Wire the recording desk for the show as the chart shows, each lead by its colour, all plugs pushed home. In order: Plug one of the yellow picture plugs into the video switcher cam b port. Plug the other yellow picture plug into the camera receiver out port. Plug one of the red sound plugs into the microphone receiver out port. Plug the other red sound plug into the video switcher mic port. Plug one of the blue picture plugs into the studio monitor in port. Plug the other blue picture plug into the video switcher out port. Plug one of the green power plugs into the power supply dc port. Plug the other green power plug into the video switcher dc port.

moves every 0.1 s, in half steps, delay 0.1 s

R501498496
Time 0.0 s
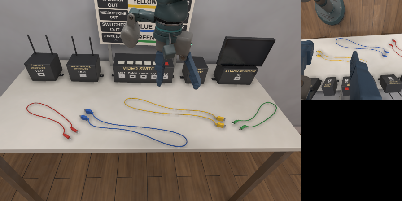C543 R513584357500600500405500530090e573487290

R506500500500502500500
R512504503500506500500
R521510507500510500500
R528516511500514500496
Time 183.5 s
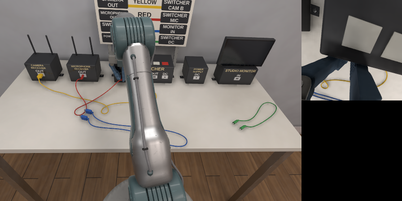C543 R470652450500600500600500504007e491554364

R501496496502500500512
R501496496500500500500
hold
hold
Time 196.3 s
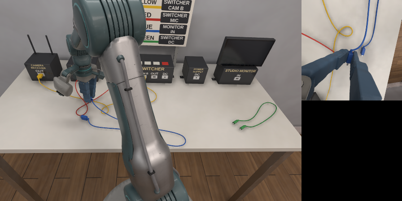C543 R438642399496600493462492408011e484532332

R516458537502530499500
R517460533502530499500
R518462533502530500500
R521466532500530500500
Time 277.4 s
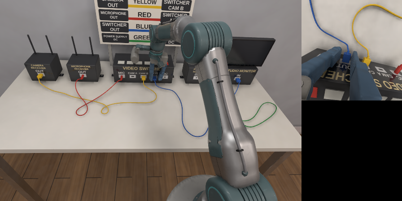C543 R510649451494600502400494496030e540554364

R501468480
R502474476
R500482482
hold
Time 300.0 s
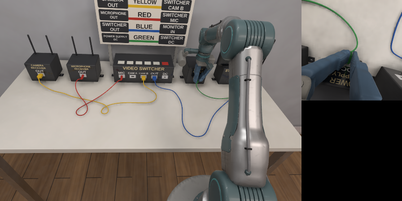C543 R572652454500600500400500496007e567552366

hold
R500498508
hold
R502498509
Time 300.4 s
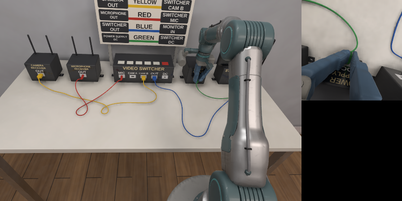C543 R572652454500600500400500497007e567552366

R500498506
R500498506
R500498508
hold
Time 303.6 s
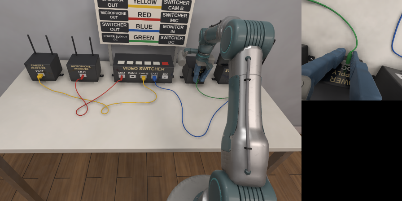C543 R572652455500600501400500496019e567552365

R499492496
R500486492
R500478490
R501470488
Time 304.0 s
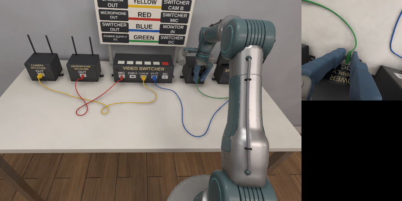C543 R572651454500600501400500496019e566551365

R502468484
R502470476
R502474474
R502484482
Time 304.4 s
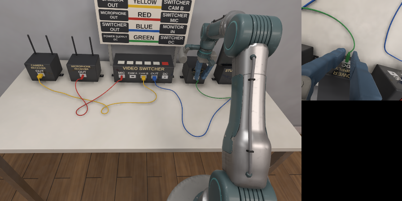C543 R572645450500600501400500496019e566547361

hold
hold
hold
hold
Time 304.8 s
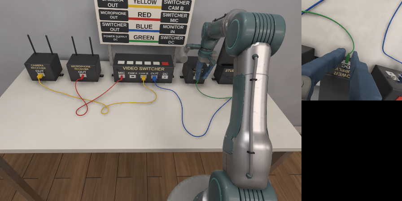C543 R572643449500600501400500496019e566546359

R501496496
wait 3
R505490489
R507484479
R510474467
R514470460
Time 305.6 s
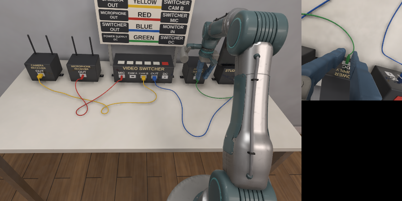C543 R572643448500600501400500496019e567544357

R521470448500498500500
R527476441498492501500
R529484441498484501500
R530492448499474504500
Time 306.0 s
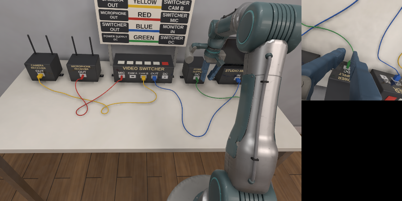C543 R576637437500600501400500494019e568537348

R528498453499470504500
R527500457499470504500
R524502463497470503500
R523500465497468503500
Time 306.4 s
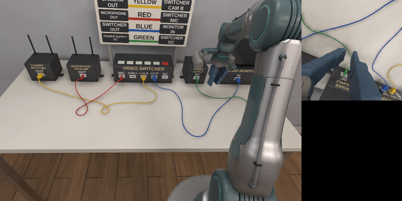C543 R582637427497600500404497474019e571533341

R521500466497468503500
R521500466497470503500
R519502466497470503500
R518502467497470503500
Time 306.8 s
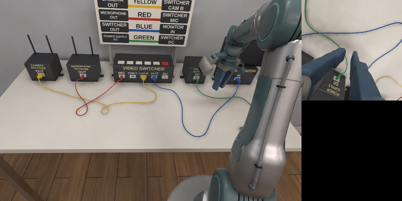C543 R586637421494600498411494455019e573531338

R516502467497470503500
R518500469498470501500
R518500469498470501500
R515498471497470503500
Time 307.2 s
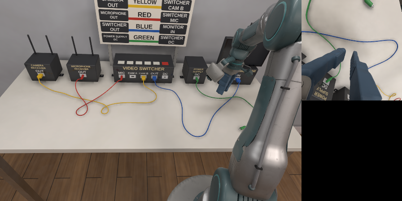C543 R591638414493600495425491434019e574530335

R515500471495470503500
R517502471496470501500
R517502471496470501500
R517500471496470501500
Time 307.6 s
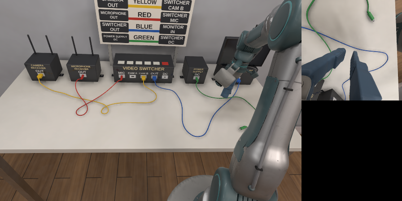C543 R594638408492599491442488419019e575529334

R517500471496470501500
R517500471496470501500
R518500469496468501500
R518498469496468501500
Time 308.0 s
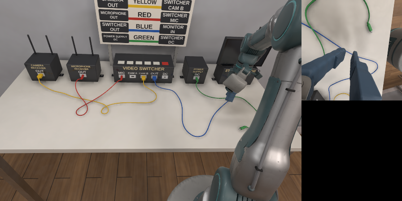C543 R598639403494599487459485410019e576529332

R518498469496470501500
R519500472496470501500
R520502470496470499500
R520502470496470499500
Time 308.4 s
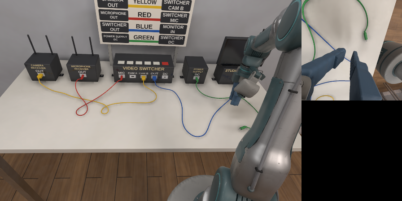C543 R602639396496598482484482403019e577528330

R518500467496470499500
R521502466496470499500
R523504467496470499500
R523506467494470499500
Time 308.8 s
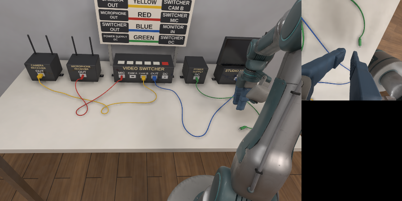C543 R607640390501598479506479402019e577527328

R523510465494468499500
R524516463497470497500
R523524465497472497500
R520532468497474497500
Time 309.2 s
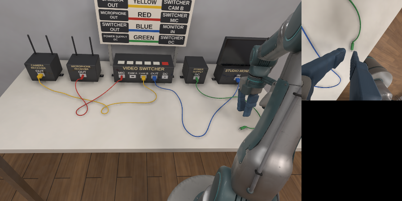C543 R612643382506597477528476407019e577526325

R516540477498482500500
R512542484500492500500
R506536491
R501524496500498498500
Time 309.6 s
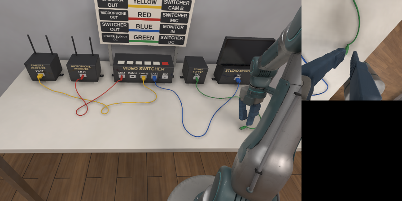C543 R615650378510597477540475412019e579527327

R499512498
hold
hold
hold
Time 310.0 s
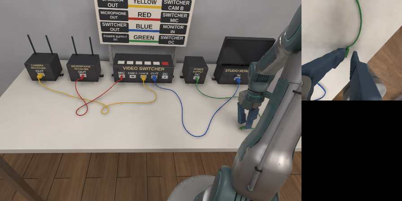C543 R616655377511597477541474412019e580528329

hold
hold
R498498501
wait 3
R500500498
R502502500
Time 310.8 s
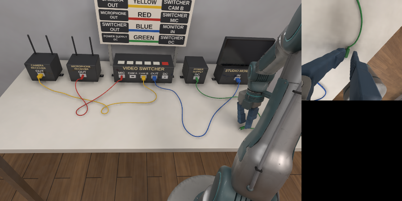C543 R616655377511597477541474412019e580528329

R502506500498502500500
R500508500
R499508498500500500500
R499508498
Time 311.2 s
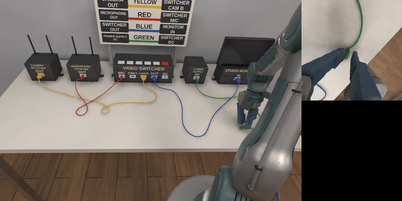C543 R616657378511596476540474412019e581529331

R500508498500500500497
R500508498
R500508498500500500495
R498504500
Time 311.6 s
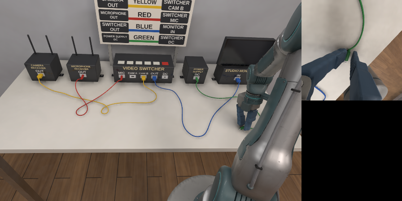C543 R616659378511596476540474412016e581530332

R498502501
hold
R498500500
R498498500
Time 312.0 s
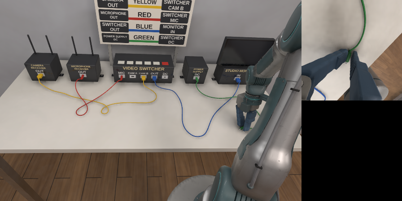C543 R616660378511596476540474412013e582530333

R498498500
hold
R498500500
hold
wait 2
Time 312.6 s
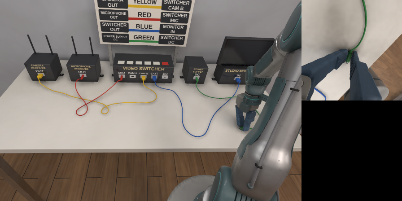C543 R616660378511596476540474412013e582530333

R499500498
hold
R498500500
R498500500
hold
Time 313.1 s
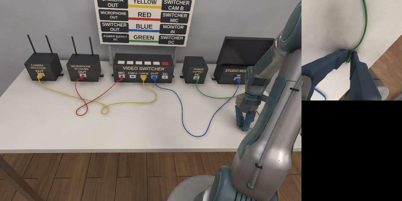C543 R616661378511596476540474412013e582530333

R500500498
hold
R499498498
R500498498
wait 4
R500496498497500497500
R500496498493500494497
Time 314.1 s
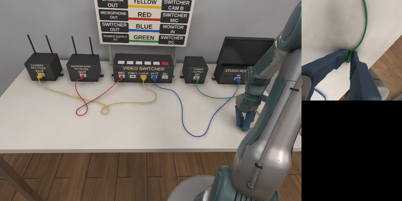C543 R616661378511596476540473412013e582530333

R498498500487500493500
R498498500485500492500
R500498500487500493500
R499496498489500495500
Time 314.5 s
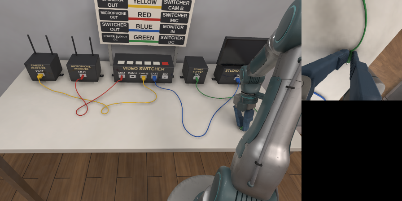C543 R616661378516593467539464415009e581532337

R499498498489500495500
R499498498489500495500
R499498498491500496500
R498498500493500496500
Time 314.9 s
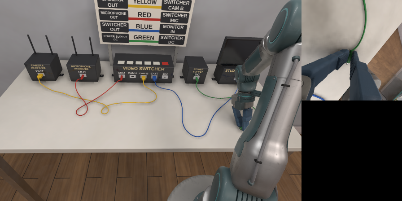C543 R616661378519590460537456418009e581534341

hold
R500498498498500500500
hold
R500500498
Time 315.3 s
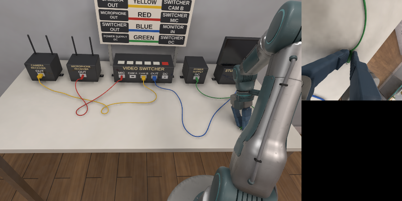C543 R616660378520588457537453420009e581535343

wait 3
R502500500
hold
R504500499500500498491
R502500499
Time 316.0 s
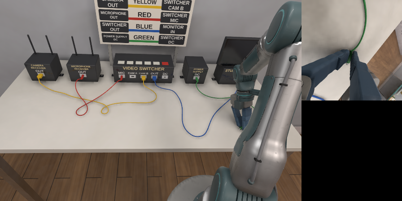C543 R616660379520588457537453420009e581536343

hold
hold
hold
hold
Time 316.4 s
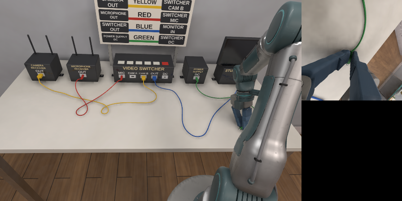C543 R616661379520588457536453420007e581536344

hold
hold
hold
hold
R499490498
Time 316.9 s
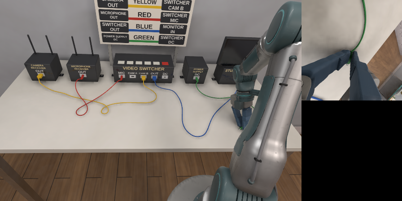C543 R616661379520588457536453420006e581536344

R499480498
R497468497
R492460500
R480454505500504502500
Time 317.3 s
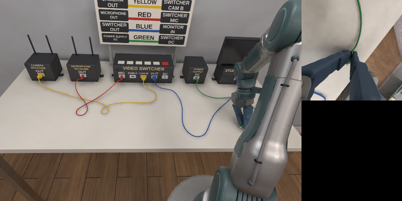C543 R616656378521588458536453420006e580534341

R466454512501510502500
R452466519504520501500
R439480522506528501500
R438490526507530504500
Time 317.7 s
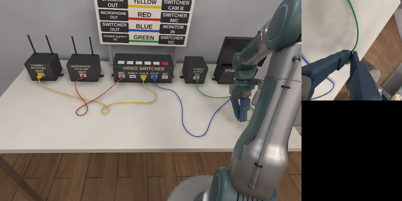C543 R610649381517589458531454416006e577532338

R442494527509530504500
R447498524507530504500
R449498522507530504500
R452498521508532502500
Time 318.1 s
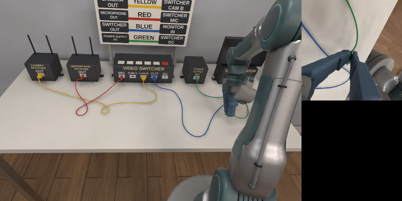C543 R596648387505591460510460409006e574532339

R452496519508532502500
R454496519508530500500
R456496520510530500500
R458496520510530500500
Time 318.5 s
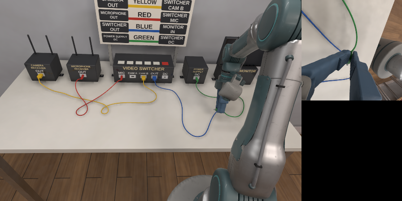C543 R586647392497594465489465407006e573532339

R460494519508530500500
R462496519508530500500
R462496519508530500500
R460496519507530498500
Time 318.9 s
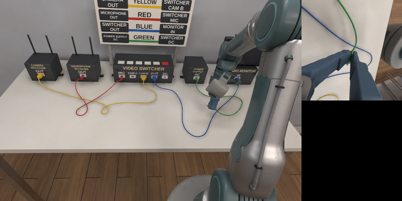C543 R578647396491595471470470409006e571531338

R460496519507530498500
R461496517509530498500
R463496518509532498500
R463496518507530496500
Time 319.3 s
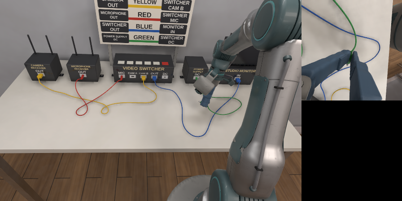C543 R569647401487597480448476418006e568530337

R462498519507530496500
R462498521507530496500
R464498522507530496500
R465500524505530495500
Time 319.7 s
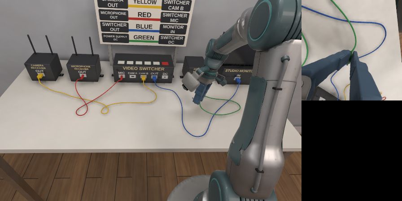C543 R561647406487598487430482431006e565529335

R467502527505530495500
R466502529505530495500
R467500527505530495500
R464500528505530495500
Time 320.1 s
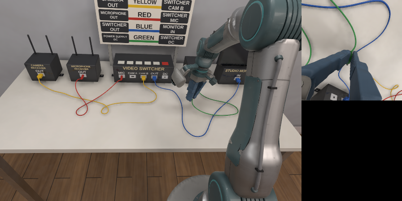C543 R554647412490599493415487448006e562530337

R464500530505530495500
R461502532506530493500
R459502531504530493500
R456502534504530493500
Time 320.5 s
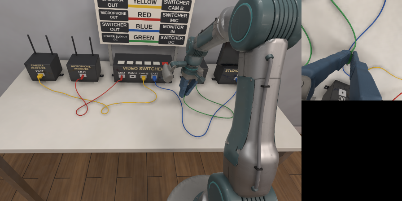C543 R546648419494600498405493468006e558532340

R456502536503530495500
R451500539503528495500
R448500543501526494500
R452502546501518496500
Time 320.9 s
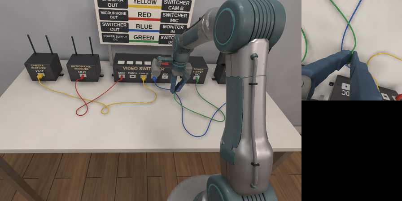C543 R535649427499600500401499490006e553535345

R460504546500508498500
R475506543502502500500
R489506536
R497506528
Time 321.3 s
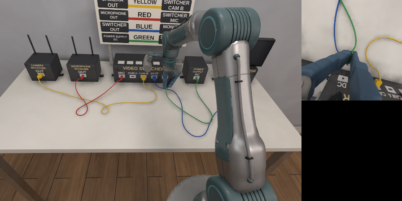C543 R528651437501600500400501496006e547542353

R499504520
hold
hold
hold
